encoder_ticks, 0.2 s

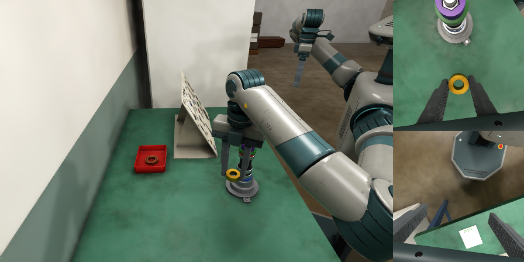R joints 118 38 -68 130 -47 103 -78, 339 -155 273, 0 0 -100, 0 100 0, 128. L joints 126 80 -101 114 106 -109 128, 436 496 178, 0 0 -100, -100 -3 0, 41. Torso joints 605. Base. Camera 321 998 616, 36 -78 -51, -90 -43 1
3388,2478,1276,3532,1516,3215,1162,128,3482,2957,896,3348,3252,807,3504,41,605,0,0,2048

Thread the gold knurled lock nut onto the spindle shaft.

3388,2478,1277,3532,1516,3215,1162,128,3538,2886,907,3350,3333,784,3569,31,605,0,0,2048
